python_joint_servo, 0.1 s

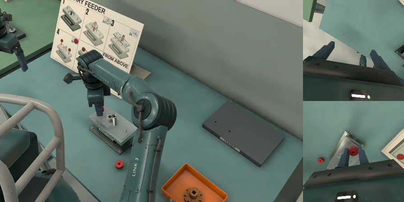R joints 125 -2 -117 72 -47 79 125, 463 54 85, 0 0 -100, 90 44 0, 27. L joints -31 133 36 77 126 -95 13, 473 396 179, 0 0 -100, 0 -100 0, 110. Torso joints 254. Base. Camera -117 -350 874, 63 23 -74, 35 -94 0
right.servo_j([2.182, -0.038, -2.042, 1.263, -0.823, 1.371, 2.183])
right.gripper.move(0.027)
left.servo_j([-0.546, 2.326, 0.630, 1.336, 2.194, -1.655, 0.227])
left.gripper.move(0.110)
torso.move(0.254)
base.move(0.000, 0.000, 0.000)

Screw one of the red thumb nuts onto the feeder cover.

right.servo_j([2.239, -0.070, -2.129, 1.264, -0.723, 1.324, 2.579])
right.gripper.move(0.042)
left.servo_j([-0.546, 2.324, 0.629, 1.340, 2.193, -1.653, 0.228])
torso.move(0.255)
